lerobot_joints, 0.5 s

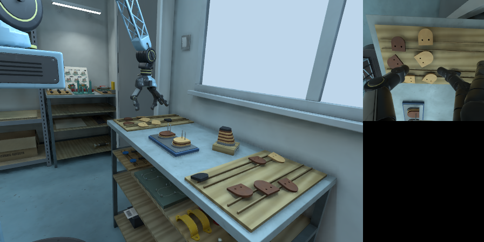R joints -43 46 -12 106 16 30 21, 596 358 96, 0 -1 -100, 100 0 0, 70, tips 0 -48 176, 30 124 157, 0 45 178, -30 124 157. Torso joints 554. Base. Camera 134 -631 307, 57 78 -25, 81 -58 7
{"j1.pos": -43.0, "j2.pos": 45.9, "j3.pos": -11.9, "j4.pos": 105.8, "j5.pos": 16.0, "j6.pos": 30.3, "j7.pos": 20.7, "grip.pos": 46, "thumb_x.pos": 0.0, "thumb_y.pos": -48.0, "thumb_z.pos": 175.7, "index_x.pos": 30.3, "index_y.pos": 124.1, "index_z.pos": 157.4, "middle_x.pos": 0.0, "middle_y.pos": 45.1, "middle_z.pos": 177.6, "ring_x.pos": -30.3, "ring_y.pos": 124.4, "ring_z.pos": 157.0, "t1.pos": 554.1, "forward.pos": 0.0, "left.pos": 0.0, "turn_left.pos": 0.0}

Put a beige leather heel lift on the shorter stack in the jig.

{"j1.pos": -43.1, "j2.pos": 50.1, "j3.pos": -11.3, "j4.pos": 104.1, "j5.pos": 18.6, "j6.pos": 27.5, "j7.pos": 21.6, "grip.pos": 46, "thumb_x.pos": 0.0, "thumb_y.pos": -48.0, "thumb_z.pos": 175.7, "index_x.pos": 30.3, "index_y.pos": 124.4, "index_z.pos": 157.1, "middle_x.pos": 0.0, "middle_y.pos": 45.5, "middle_z.pos": 177.6, "ring_x.pos": -30.3, "ring_y.pos": 123.7, "ring_z.pos": 157.9, "t1.pos": 554.7, "forward.pos": 0.0, "left.pos": 0.0, "turn_left.pos": 0.0}
